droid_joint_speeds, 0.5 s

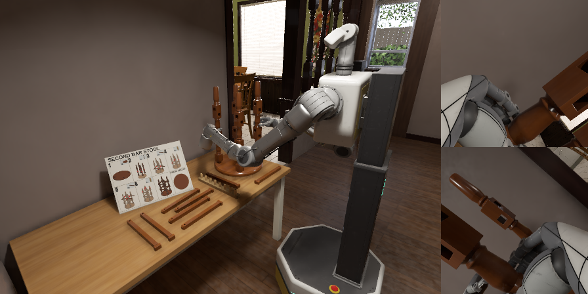R joints -5 16 -2 126 55 -36 57, 574 -198 897, 38 92 -3, 93 -38 0, 30, tips 14 25 133, 25 71 135, 7 72 135, -11 73 131. L joints 41 9 -10 65 91 -45 18, 779 -34 880, -12 -99 -6, -99 12 -1, 28, tips 15 -26 134, 25 -70 135, 6 -71 135, -11 -74 131. Torso joints 673. Base. Camera -198 1210 1411, 56 -73 -39, -80 -60 -4

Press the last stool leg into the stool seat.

[0.00, 0.00, 0.00, 0.00, 0.00, 0.00, 0.00, 0.85, 0.000, 0.000, 0.000, 0.000, 0.000, 0.000, 0.000, 0.000, 0.000, 0.000, 0.000, 0.000, 0.01, -0.02, 0.03, -0.07, 0.04, -0.02, -0.09, 0.87, -0.002, 0.000, 0.000, 0.000, 0.000, 0.000, 0.000, 0.000, 0.000, -0.002, 0.001, 0.000, 0.000, 0.000, 0.000, 0.000]
